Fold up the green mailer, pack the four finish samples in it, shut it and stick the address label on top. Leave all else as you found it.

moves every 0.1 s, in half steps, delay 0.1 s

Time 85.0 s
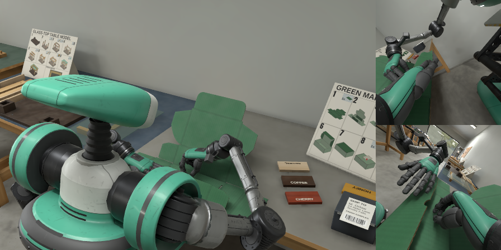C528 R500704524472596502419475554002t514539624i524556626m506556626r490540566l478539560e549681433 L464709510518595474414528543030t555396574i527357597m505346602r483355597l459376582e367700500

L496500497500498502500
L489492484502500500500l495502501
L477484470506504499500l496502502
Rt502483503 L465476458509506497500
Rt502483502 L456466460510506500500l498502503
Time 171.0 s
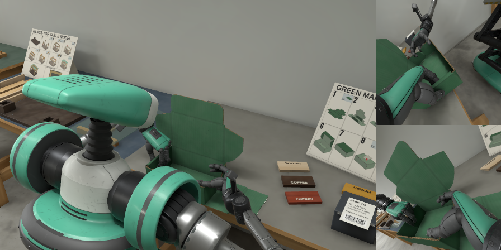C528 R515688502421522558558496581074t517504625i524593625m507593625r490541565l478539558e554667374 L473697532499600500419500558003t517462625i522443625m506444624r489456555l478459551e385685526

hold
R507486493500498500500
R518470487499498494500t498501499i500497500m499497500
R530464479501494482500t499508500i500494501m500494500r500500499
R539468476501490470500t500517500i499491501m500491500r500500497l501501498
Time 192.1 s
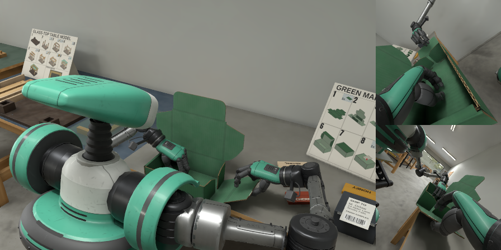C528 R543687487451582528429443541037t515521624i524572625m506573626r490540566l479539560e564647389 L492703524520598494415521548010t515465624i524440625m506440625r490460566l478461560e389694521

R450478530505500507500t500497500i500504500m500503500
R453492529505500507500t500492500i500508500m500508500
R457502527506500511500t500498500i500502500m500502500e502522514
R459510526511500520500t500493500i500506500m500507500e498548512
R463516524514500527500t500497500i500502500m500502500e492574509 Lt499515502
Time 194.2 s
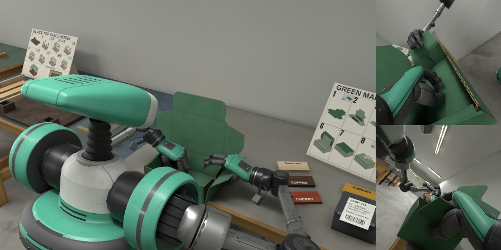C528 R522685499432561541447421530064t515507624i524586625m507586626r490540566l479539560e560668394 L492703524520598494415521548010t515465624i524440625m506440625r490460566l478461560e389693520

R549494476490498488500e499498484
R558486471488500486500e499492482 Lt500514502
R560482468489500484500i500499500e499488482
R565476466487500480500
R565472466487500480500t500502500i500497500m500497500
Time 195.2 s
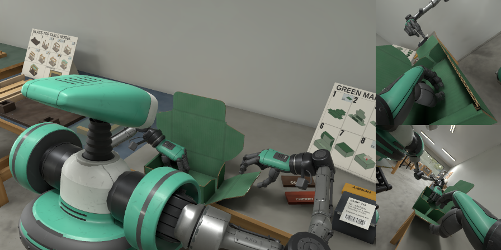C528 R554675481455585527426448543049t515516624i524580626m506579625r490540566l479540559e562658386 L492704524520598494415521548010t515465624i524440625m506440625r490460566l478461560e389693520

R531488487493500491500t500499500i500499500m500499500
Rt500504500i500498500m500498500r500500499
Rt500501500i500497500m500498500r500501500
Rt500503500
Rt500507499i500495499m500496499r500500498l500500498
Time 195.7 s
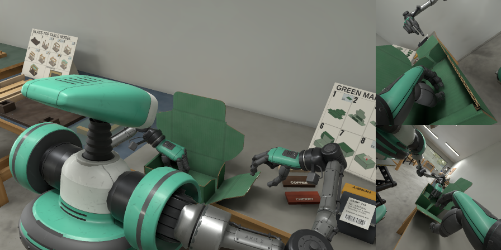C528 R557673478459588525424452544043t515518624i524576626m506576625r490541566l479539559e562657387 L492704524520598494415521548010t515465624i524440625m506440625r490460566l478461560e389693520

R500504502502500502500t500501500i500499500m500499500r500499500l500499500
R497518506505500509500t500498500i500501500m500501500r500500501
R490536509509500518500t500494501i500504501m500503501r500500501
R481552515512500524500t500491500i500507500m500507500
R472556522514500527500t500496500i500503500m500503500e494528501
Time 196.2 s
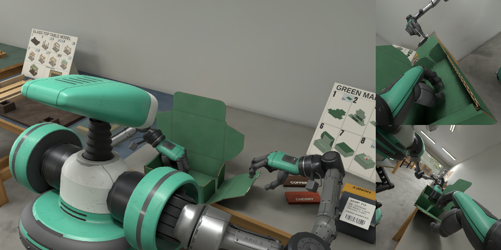C528 R555679480450581530430442541046t515516625i524578626m506578625r490540566l478538559e561660386 L492704524520598494415521548010t515465624i524440625m506440625r490460566l478461560e389693520

R459538530511500520500t500494500i500505500m500505500
R448514534506500511500t500497500i500503500m500503500
R441490537502500502500
R441478535499500496500 Lt499513503
R441462535495500491500
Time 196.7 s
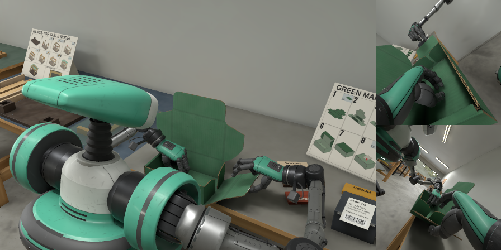C528 R541681488443575533435434538057t515511624i524583626m506583625r490540566l478538559e560665388 L492704524520598494415520548010t515465624i524440625m506440625r490460566l478461560e389693520

R441456535492500487500
R439456538492500485500e509488528
R434462542492502487500
R430470545493502491500
R430480543497500495500
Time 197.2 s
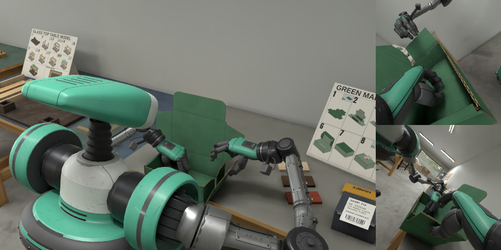C528 R525671498452583528428445542057t515510624i524583626m506583625r490540566l478538559e562663397 L492703524520598494415520548010t515465624i524440625m506440625r490460566l478461560e389693520

R434490540502500502500
R441500535506500511500t500502500
R455508529514500523500t500507500i500498500m500497500r500500499l500501499
R468516523519500532500t501509500i500496500m500496500r500500497l501501498e484542497
R479518515519502534500l501501497
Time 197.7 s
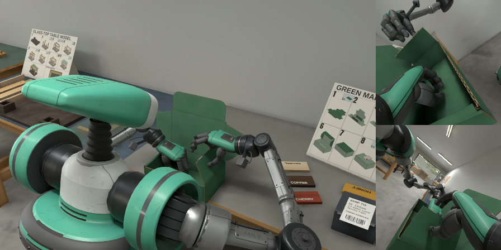C528 R511671506442574534436433537054t515512625i524581626m506581625r490540565l478539558e561671403 L492703524520598494415520548010t515465624i524440625m506440625r490460566l478461560e389693520

R488516510516502527500t501510499i500496499m500497499r500500497
R495512507510500516500t500498500i500501500m500501500r500500502l500500502
Rr500500502l500500502 Lt500514502
Rt499493500
Rt499493500r500500501l500500501
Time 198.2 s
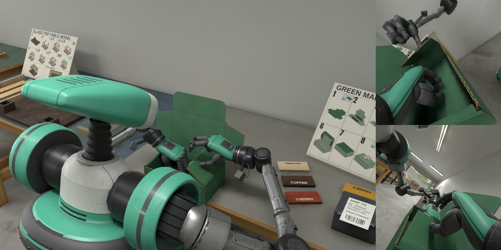C528 R509672507434564539445423532048t516517624i524580626m506580625r490540565l479540559e558676402 L491704524520598494415520548010t515465624i524440625m506440625r490460566l478461560e389693520

Rt499493500r500500501
R502504502t499499500i500497500m500497500
R504506501500500502500t500504500i500498500m500498500
R506510499502500502500t500509499i500496499m500497499r500500498l500500498
R511514498502500502500t501512499i499495499m500496499r500500497l501500497
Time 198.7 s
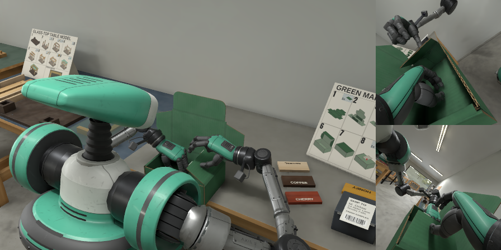C528 R510673507433563540445422532044t515519624i524578625m506578625r490540565l479539559e558676402 L492704524520598494415521548010t515465624i524440625m506440625r490460566l478461560e389693520

R513516496501500504500t500507500i500496500r500500497
R513518496501500504500t500507500i500496500m500495500r500500497l501501498
R513518496500500500500t500502500i500497500r500500497l501500498
R511516498492500487500t500503500i500495500m500495500r500500497l500500498
R508512499484500473500t500499501r500500497l500500498
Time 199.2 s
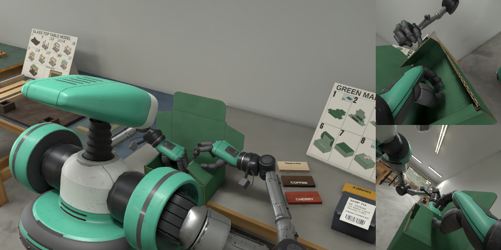C528 R512677505434564539444423532024t516532622i523571625m506571624r490540561l479540555e558676400 L492704524520598494415521548010t515465624i524440625m506440625r490460566l478461560e389693520

R506508501476500460500t500502500i500495499m500496499r500500497l500500498 Lt500513503
R506508501473500457500t500501500m500496499
R508508499481500466500t500497501i500499500m500498500r500500501l500500501
R513512496491500482500t499490502i500504501m500503501l501499503
R517514493497500495500t499482502i500511501m500511502r499501505l500499505
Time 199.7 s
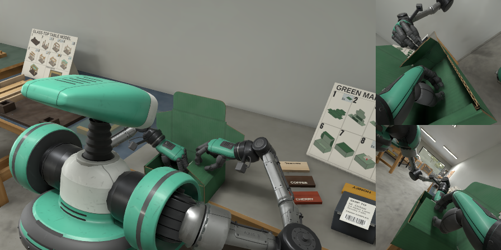C528 R515679504456586526426449543021t516532623i524568625m506568624r491540560l479540554e561668403 L491704524520598494415521548009t515465624i524440625m506440625r490460566l478461560e389693520

R519518493503500507500t499490501i500503500m500504501r500500504
R517524493512500522500t500490500i500506500m500506500r500500503l500500503
R515528494519500534500t500497500i500502500m500501500r500500502 Lt500514503
R511530498520500536500t501491500i500507500m500508500r500500502l500500502
R504532503517500533500t501480501i500512500m500514500l500500501
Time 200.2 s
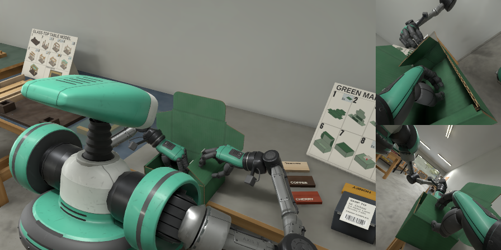C528 R519682501441573536437431536037t515526622i524578625m506577625r490540565l479539559e559673397 L492703523520598494415520548011t515466625i524440625m506440625r490460566l478461560e389693520

R497530506511500520500t501471502i500515500m500517500r500500502
Rt501466502i500510500m499515500
Rt501460501i500502500
R490526509498498502500t501456499i500498500 Lt501512502
R490528509t501455497m500501500
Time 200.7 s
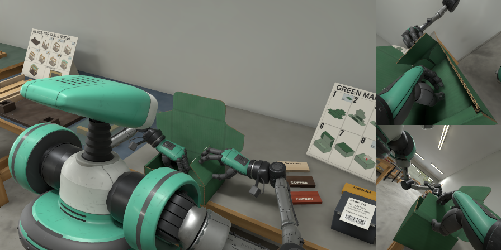C528 R520682501436566539443425532053t515525623i524590625m506596625r490540566l479539560e557676396 L492703523520598494415520548011t514466625i524440625m506440625r490460566l478461560e389693520

Rt502452495m500499500
R490532509496500499500t503456496i500497500m501495500
R490528509493500493500t501479500i500498500m501499500r500500499
R490522509487500484500t501493500i500496500m500497500r500500498l500501498
R488510510481498470500t501498500i500495500m500496500r500500497l501500497e518466515
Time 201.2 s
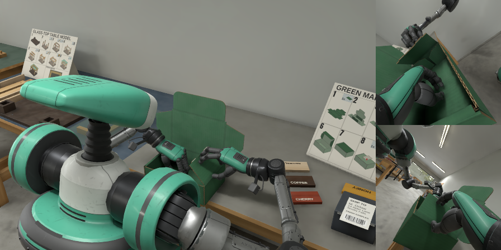C528 R519682501440571536438430536050t514525623i524588625m506593625r490540566l478539559e558674397 L491703523520598494415520548010t514465624i524440625m506440625r490460566l478461560e389693520

R488496510476498461500i500494500m500494500r500500497l501501497
R493490507480500464500i500492500m500492500r500500497l501501497
R499490504484502473500t501495501i500494500l500500498
R506498499t500493501i500499500m500497500r499500500l501500500 Lt500514502
R508508499498500498500t500492500i500502500m500498500r500500502l500499502 Lt500515502
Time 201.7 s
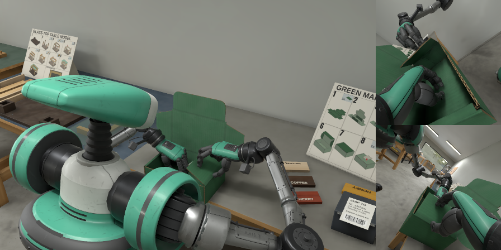C528 R519681501461589524423454545048t516520624i524580625m506585625r490540562l479540555e562666401 L491704524520598494415520548009t515465624i524440625m506440625r490460566l478461560e389693521

R509518497506500511500t499485500i500509500m500504500l500499503
R506520499512500522500t500493500i500502500m500498500r500500502
R506522501516500527500t500491500i500507500m500504500r500500502l500500502
R502522502516500527500t500498500i500503500m500501501
R499518504514500525500t500494500i500508500m500506501l500500501
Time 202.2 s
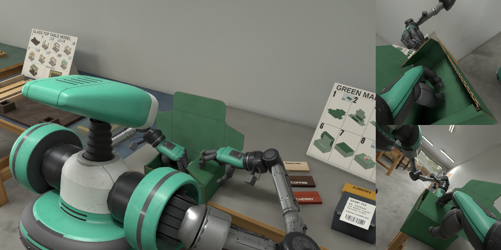C528 R520685501446578532433437539067t515506624i524588625m506588625r490540565l479539559e560671397 L492704524520598494415521548010t515466624i524440625m506440625r490460566l478461560e389693520

R495512507512500522500t500498500i500502500m500503501r500501501 Lt500513503
R495508507509500518500m500503500
R495508507506500513500i500498500e494512501
R497506506503500507500
hold
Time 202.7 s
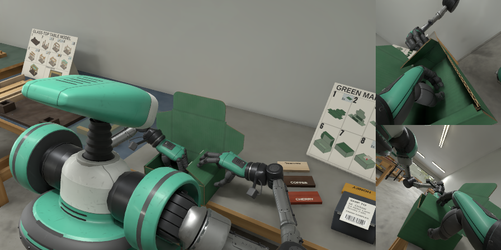C528 R518686502436567538442426534071t515504624i524590625m506591625r490540566l479539559e557676396 L492703524520598494415520548010t515465624i524440625m506440625r490460566l478461560e389693520

hold
R495506505492500488500t500502500i500497500m500497500
R491510507484498473500t500504500i500498500m500498500
R488514508475498455500t500509500i500496500m500496500r500500498l500501498
R488518508467500444500t500509500i500496500m500495500r500500497l501500497
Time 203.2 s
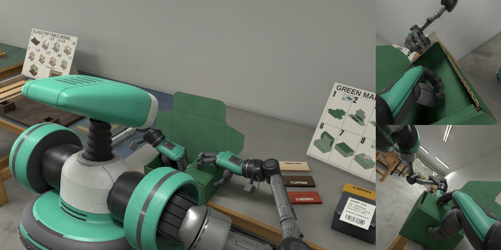C528 R517688502448580530430440540065t515508624i524588625m506589625r490541566l478539559e560672399 L492704524520598494415520548010t515465624i524440625m506440625r490460566l478461560e389693520

R490520509464502437500t500511500i500494500m500493500l501501497
R495520507464502435500t500506500i500495500r500500497l501501497
R501518504466500439500i500496500r500500497e509460566
R504516503469500444500m500497500l500500498
R506512501477502458500t500504500i500495500m500495500r499501498l500500498
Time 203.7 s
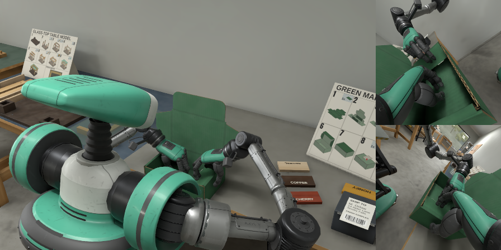C528 R518693502498600501413498550050t515518624i524582625m506584625r491540561l479540555e563662414 L492704524520598494415521548010t515465624i524440625m506440625r490460566l478461560e389693520

R504510501485502471500m500495500l500500499
R502500502505500509500t500504500i500495500m500495500 L502502502500500500500
R499496504509498518500t500504499i500495499m500494499
Rt500504499i500495499m500495499 Lt499513502
R500500500i499495500m500495500 Lt498509501
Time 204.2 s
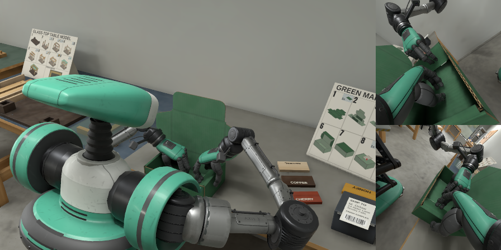C528 R518694502501600500414501550039t515523624i524577625m506578625r490541560l479540554e563662415 L492703524520598494415520548015t516470625i524440625m506440625r490460566l478461560e389693521

Rt500503500m500496500 Lt498507501
R500502500497500495500 L498510502
R503508496490500486500t501504500i500497500m500496500 L496520501t498506501
R503510496487502480500t501505499i500496499m500496499 L492528501500502500500t498505501
R502508498490502486500i500495499m500495499 L494530501
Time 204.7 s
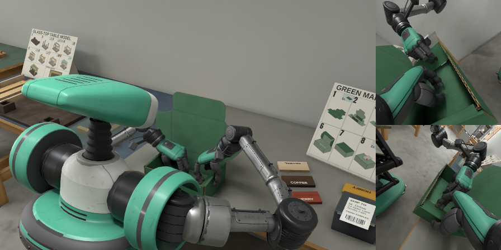C528 R518694501509599494414511550033t515526624i523574625m506575625r490541560l479540554e563661418 L491703524521598495415521548011t514466624i524440625m506440625r490460566l478461560e388693520

Lt500507501
R504504501t500503500i500497500 Lt500509502
Lt500510502
Rm500497500 Lt500510503
Rt500503500i500496500m500496500
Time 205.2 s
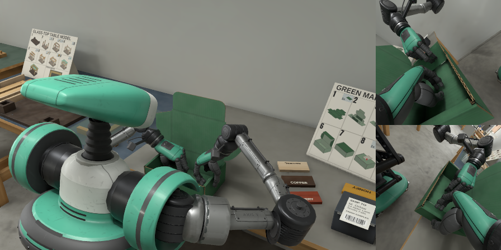C528 R518695501511599493415514551030t515528624i523572625m506573625r490541560l479540554e562660419 L491704524521598495415521549009t514464623i524440625m506440625r490460566l478461560e388693520

Rt500503499l500500501 Lt501510503
R504502501500500498500t500504499r500500501l500500502
R506502501498500498500t501506499i500496499m500496499r500500502 Lt501511502
R506502501498500498500t501506499i500495499m500495499
R506504499498500498500t501506499i500494499
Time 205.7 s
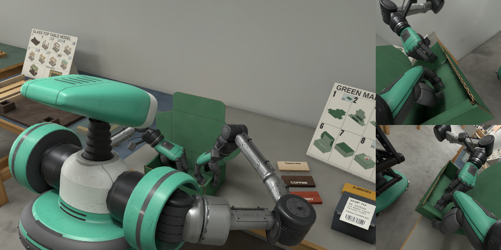C528 R519695501513599492415515550025t515530623i524570625m506571625r490541562l478540556e563660419 L491704524521598495415521549009t515464623i524440625m506440625r490460566l478461560e388693520

R506504499498500498500t501506498m500495498 Lt501511503
R506502499498500498500t501507498i499494499m500494498
R506502501t501507498i499493499 Lt501511503
Rt501507498m500495499r500500499
Rt501508498i499493498m500495499 Lt501512503
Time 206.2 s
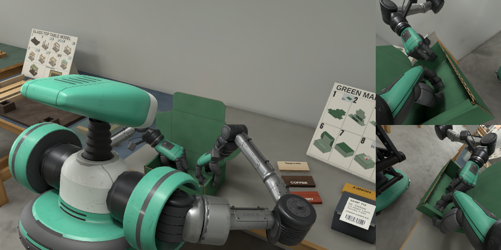C528 R520695500514599492415517550017t516534622i523567625m506567624r490541562l478540556e563660419 L491704524521598495415521549009t515465624i524440625m506440625r490460566l478461560e388693520

Rt501509498i499492498m500494499
Rt501510497l501500499 Lt502512503
Rt501512496i499491498m499493498r500500499
Rt501513496i499490498m499492498
Rt501515495m499491497
Rt501516495i499489497m500490497 Lt502513503
R504502503t502518494i499488497r500501499l500500499
Rt502519493i499488496m500489496
hold
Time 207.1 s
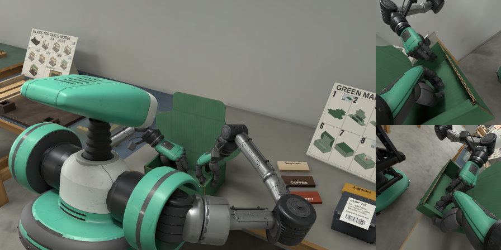C528 R520695500514599492415516550015t516535623i524565625m507566625r490542560l478540554e563660419 L491704524521598495415521549010t515465624i524440625m506440625r490460566l478461560e388693520

Rt502521492i498487496m499488496r500500499
Rt502522491i498486496m499487495
Rt502524490m499487495l500501499
Rt503525489i498485495m499486494
hold
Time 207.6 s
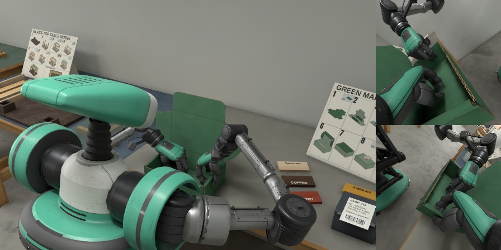C528 R520695500514599492415516550011t516536623i523563625m506563624r490542559l478541553e563660419 L491703524521598495415521549010t515465624i524440625m506440625r490460566l478461560e388693520

Rt503526488i498485495m500487495r500501499 Lt502513502
Rt503525488m500492497
Rt503526488i499488496m500491497
Rt503528486i499487495m499490496r500500499l501500499
Rt503530485i498486494m499489495 L500526498
R499500504
Rt503532484i498485494m500488495r500500499 Lt502512503
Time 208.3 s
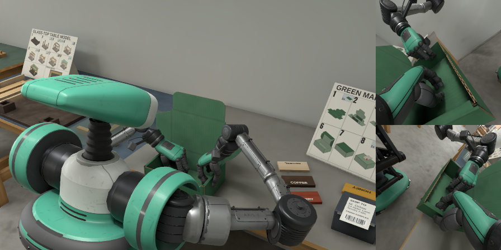C528 R520695500514599492415517550004t516539623i523558624m506558624r490542557l479541552e563660419 L491704524521598495415521549011t515466624i524440625m506440625r490460566l478461560e388693520

R499498504t504532482i498484493m500487494
Rt504533482i498483493l500501499 Lt502511503
Rt504534481m499486493r499501499
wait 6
R499498504
hold
hold
R499500504503500505500t503531483i497484493m501488494r500500499
R499504504506500511500t501525488i497487495m501491496
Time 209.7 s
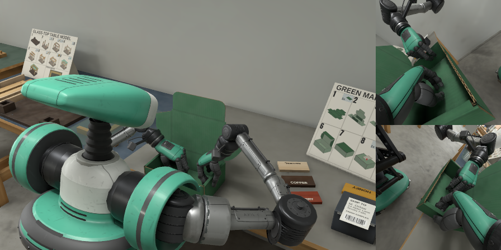C528 R520695500513599492415515551004t516539623i524558624m505558624r489543556l478542551e563660418 L491704524521598495415521549010t515465624i524440625m506440625r490460566l478461560e388693520

R502510502509500518500t500520491i498490496m501493498 Lt503511503
R502516502510498522500t500517493i498492497m499495499
R500522502509498518500t500515494i499493497m499496499
R499530504t499513495i499494498m500497499
R499532504m500498499 Lt503511502
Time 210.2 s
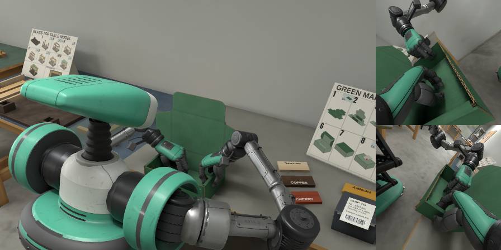C528 R520696500500600501414500551005t515538623i523557624m506558624r490543555l478542551e563663412 L491703524521598495415521549010t514465625i524440625m506440625r490460566l478461560e388693520

R499534504498500502500t502513496i500496499m500496498
Rt502513496m500497498
Rm500498499
hold
Rt502514496i499498500
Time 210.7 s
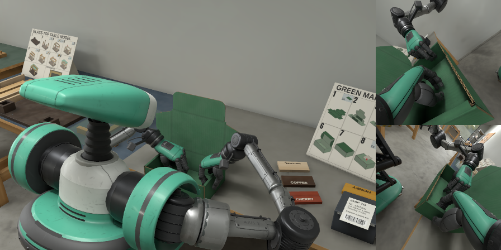C528 R520697501501600502414500551005t515536624i523556624m506556623r490543554l478542551e563663412 L491704524521598495415521549010t514465624i524440625m506440625r490460566l478461560e388693520

Rt502517494i499496499m499497499r500500502
R502524502t503527488i498491496m499492496r500500503l500499501 L502524500
R502518502t504532485i498488495m499490495r500500502 L502522500t504512503
R503512505t504533484i498488495m500489495 L504518503
R507504509 L507516507
R517502521495502503500l501501500e500494514 L517514519t504512502
R527500535497504504500i498487494 L525514533498502502500
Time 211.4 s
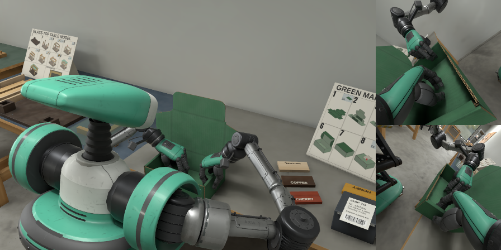C528 R521697502501600501414500551004t515537624i523556624m507556623r490544555l478541551e563663413 L492703525521598495415521549012t518467625i524440625m506440625r490460566l478461560e390693521

R533502546m498488494 L533514546498504500500t499510501
R536502551498504502500 L538514553
R538502551498506502500 L541514556500504500500
R538502549 L541514556
R538502549500504502500 L539514555500504500500t493508502
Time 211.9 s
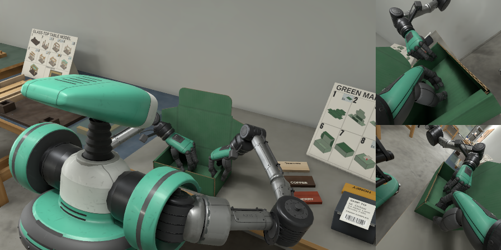C528 R530696513500600500415500553004t514537624i524555624m506556624r490544556l478542551e561663422 L502703537520598493417521551013t523468625i524440625m506440625r490460566l478461560e402689525

R536502549500504502500 L539514555t492507502
R538502551500506502500 L539514555502504498500t491507502
R536502549t506532484m499488493 L540514553t489507501
R533502544498504502500 L536516549500502500500t488507501
R526500537498504502500 L530516541500502500500t488507500
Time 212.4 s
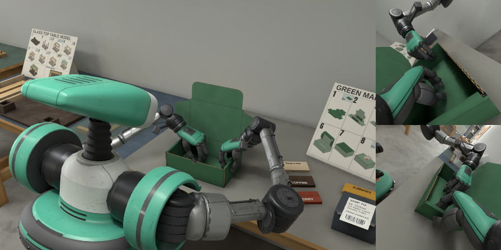C528 R539696525500600500417500555004t515537624i524555624m505556624r490544555l478542551e558662433 L511703550520598492418521553011t518467625i524440625m506440625r490460566l478461560e416683528

R518500527 L521516530
R511500516500502500500t504525489i498491496m500491495e498490512 L515516521
R505500509t501509498i499497499m500497499 L508514512t492507501
Rt500499500i500501500m500501500 L503514507
Rt500499500i500501500m500501500 Lt493506501
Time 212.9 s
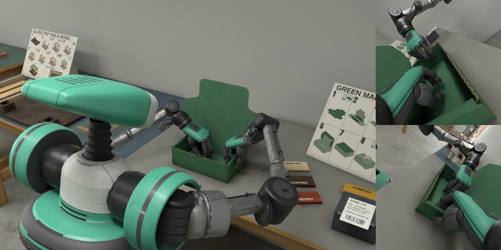C528 R542696529500600500417500557006t514535624i524556624m505557624r490543556l478542551e557660437 L515703554520598492418521554011t513466624i524440625m506440625r490460566l478461560e420680528

Rt500499500i500502500m500502500
Rt500499500i500502500m500502500 Lt496507501
Rt501494499i500506500m500506500r500500501l500499501
Rt501487499i500512501m500512501r500498504l500500503 Lt497507501
Rt501489500m501510501r500499503l500499504 Lt498507501
